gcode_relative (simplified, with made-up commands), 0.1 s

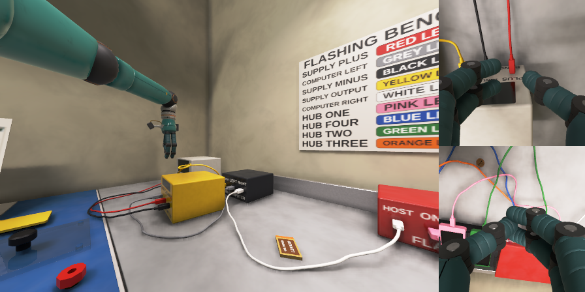R 388 -225 242, 9 1 -100, -6 100 0, 0, tips 0 -3 144, 12 3 145, -12 3 146. L 547 594 151, -1 0 -100, 35 94 -1, 20, tips 0 19 145, 12 -18 147, -12 -18 147. Base. Head 36 0. Camera 172 53 186, 81 59 0, 59 -81 0

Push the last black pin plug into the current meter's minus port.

T1 G91 G1 X-6.5 Y-10.1 Z6.5 A0.0 B-0.4 C-0.7 S0.0
T1 M100 (thumb) 0.0 -16.0 4.0
T1 M100 (index) 0.0 15.2 2.9
T1 M100 (middle) 0.0 15.5 3.0
T2 G91 G1 X-8.6 Y-4.3 Z10.4 A-0.1 B-0.5 C0.4 S43.1
T2 M100 (thumb) 0.0 8.2 0.0
T2 M100 (index) 0.0 -8.6 0.0
T2 M100 (middle) 0.0 -8.2 0.0
